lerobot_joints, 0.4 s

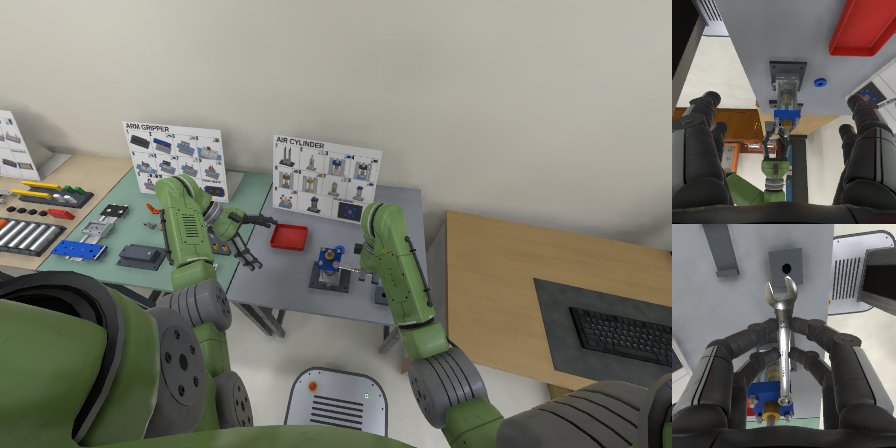R joints -24 -25 73 62 126 141 -26, 426 -41 153, 0 1 -100, -100 8 0, 8, tips 18 -12 146, 18 12 146, -18 11 145, -18 -11 145. L joints 34 -12 82 29 143 164 -96, 449 281 202, 0 -64 -76, 100 0 0, 126, tips 18 74 147, 18 -74 147, -18 -74 147, -18 74 147. Torso joints 807. Base. Camera 105 12 824, 58 8 -81, 14 -99 0
{"right_j1.pos": -24.0, "right_j2.pos": -25.3, "right_j3.pos": 73.2, "right_j4.pos": 61.9, "right_j5.pos": 125.6, "right_j6.pos": 141.3, "right_j7.pos": -25.9, "right_grip.pos": 6, "right_thumb_x.pos": 17.9, "right_thumb_y.pos": -11.6, "right_thumb_z.pos": 145.6, "right_index_x.pos": 18.4, "right_index_y.pos": 12.3, "right_index_z.pos": 145.6, "right_middle_x.pos": -18.4, "right_middle_y.pos": 11.1, "right_middle_z.pos": 145.3, "right_ring_x.pos": -18.4, "right_ring_y.pos": -11.1, "right_ring_z.pos": 145.4, "left_j1.pos": 33.6, "left_j2.pos": -12.2, "left_j3.pos": 81.6, "left_j4.pos": 29.5, "left_j5.pos": 142.8, "left_j6.pos": 164.4, "left_j7.pos": -95.9, "left_grip.pos": 100, "left_thumb_x.pos": 18.4, "left_thumb_y.pos": 74.0, "left_thumb_z.pos": 146.6, "left_index_x.pos": 18.4, "left_index_y.pos": -74.1, "left_index_z.pos": 146.5, "left_middle_x.pos": -18.4, "left_middle_y.pos": -74.1, "left_middle_z.pos": 146.5, "left_ring_x.pos": -18.4, "left_ring_y.pos": 74.1, "left_ring_z.pos": 146.5, "t1.pos": 806.8, "forward.pos": 0.0, "left.pos": 0.0, "turn_left.pos": 0.0}

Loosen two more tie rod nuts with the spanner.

{"right_j1.pos": -23.2, "right_j2.pos": -22.5, "right_j3.pos": 73.2, "right_j4.pos": 58.4, "right_j5.pos": 126.8, "right_j6.pos": 139.3, "right_j7.pos": -33.9, "right_grip.pos": 0, "right_thumb_x.pos": 17.8, "right_thumb_y.pos": 19.8, "right_thumb_z.pos": 126.4, "right_index_x.pos": 18.4, "right_index_y.pos": -33.8, "right_index_z.pos": 109.6, "right_middle_x.pos": -18.4, "right_middle_y.pos": -33.7, "right_middle_z.pos": 108.6, "right_ring_x.pos": -18.4, "right_ring_y.pos": 34.2, "right_ring_z.pos": 109.0, "left_j1.pos": 33.6, "left_j2.pos": -12.2, "left_j3.pos": 81.6, "left_j4.pos": 29.4, "left_j5.pos": 142.8, "left_j6.pos": 164.4, "left_j7.pos": -96.0, "left_grip.pos": 100, "left_thumb_x.pos": 18.4, "left_thumb_y.pos": 74.0, "left_thumb_z.pos": 146.6, "left_index_x.pos": 18.4, "left_index_y.pos": -74.1, "left_index_z.pos": 146.5, "left_middle_x.pos": -18.4, "left_middle_y.pos": -74.1, "left_middle_z.pos": 146.5, "left_ring_x.pos": -18.4, "left_ring_y.pos": 74.1, "left_ring_z.pos": 146.5, "t1.pos": 806.8, "forward.pos": -0.1, "left.pos": -0.2, "turn_left.pos": 0.0}
